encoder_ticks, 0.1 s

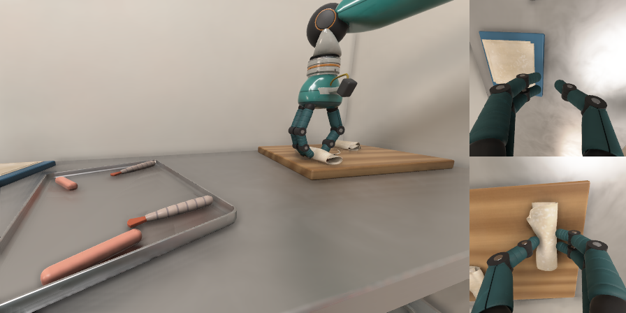R joints 128 86 -103 105 106 -77 -43, 503 -315 889, 0 0 -100, 10 99 0, 25, tips 0 -22 145, 12 20 146, -12 21 147. L joints 112 93 -75 114 96 -81 47, 507 311 935, 21 0 -98, -98 1 -21, 21, tips 0 20 145, 12 -19 147, -12 -18 147. Torso joints 380. Base. Head -18 12. Camera 183 -29 957, 93 -30 -21, -31 -95 0
3506,3030,877,3242,3249,1171,1560,25,0,-22,145,12,20,146,-12,21,147,3327,3104,1192,3346,3139,1123,2586,21,0,20,145,12,-19,147,-12,-18,147,380,0,0,2048,1844,2184

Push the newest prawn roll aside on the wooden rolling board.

3500,3028,879,3219,3251,1168,1538,24,0,-21,145,12,20,146,-12,21,146,3327,3104,1192,3346,3139,1123,2586,21,0,19,146,12,-19,147,-12,-18,147,380,0,0,2048,1844,2184
